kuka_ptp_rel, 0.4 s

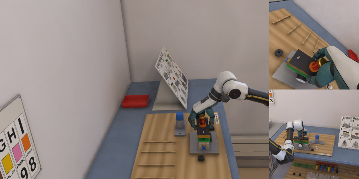R joints 17 27 100 20 -78 13, 521 -387 97, 0 1 -100, 99 -16 0, 44, tips 15 17 124, 23 76 125, 6 76 125, -10 40 60, -21 40 54. Torso joints 355. Base. Camera 737 746 776, 4 -92 -39, -99 0 -12

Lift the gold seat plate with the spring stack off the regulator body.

PTP_REL {A1 2.01, A2 1.68, A3 3.10, A4 1.64, A5 -4.75, A6 1.26}
GRIP(29.4)
SET_ring({ring_x 0.1, ring_y 1.6, ring_z -3.1})
SET_little({little_x -0.6, little_y 2.0, little_z -3.7})
